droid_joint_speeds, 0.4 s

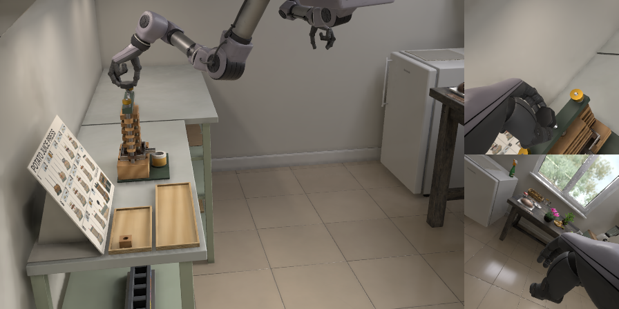R joints 44 13 47 -25 -109 112, 539 -491 330, 0 0 -100, -60 -80 0, 39, tips 14 20 124, 23 74 125, 5 73 126, -11 40 66, -27 38 59. L joints 20 12 87 -14 -79 43, 565 423 321, 1 0 -100, -71 -71 -1, 36, tips 15 -22 124, 23 -73 125, 5 -73 125, -12 -43 56, -28 -40 51. Torso joints 710. Base. Camera -1038 1212 757, 74 -56 -37, -61 -79 -2

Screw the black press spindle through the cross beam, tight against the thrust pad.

[0.00, 0.00, 0.00, 0.00, 0.00, 0.00, 0.59, 0.000, 0.000, 0.000, 0.000, 0.000, 0.000, 0.000, 0.000, 0.000, 0.000, 0.000, 0.000, 0.000, 0.000, 0.000, -0.02, 0.00, -0.04, -0.02, 0.08, 0.03, 0.78, 0.000, 0.000, 0.000, 0.000, 0.000, 0.000, 0.000, 0.000, 0.000, 0.000, 0.000, 0.000, 0.000, 0.000, 0.000, 0.000, 0.000, 0.000, 0.000]
